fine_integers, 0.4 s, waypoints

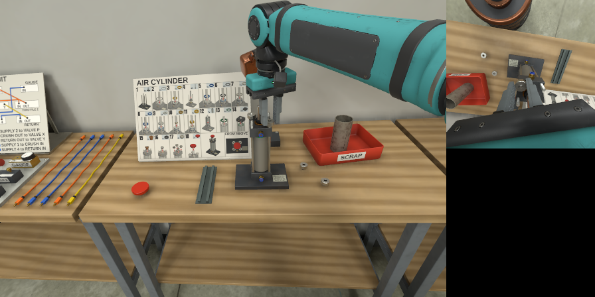R 548 121 225, 0 0 -100, -12 99 0, 23. Base. Camera -18 317 539, 83 -10 -56, -17 -98 -9
54838,12071,22469,1904,-31341,-44,2325,0,0,0

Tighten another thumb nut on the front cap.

54794,12150,22496,-1357,-31378,-16,3309,4,-2,-2
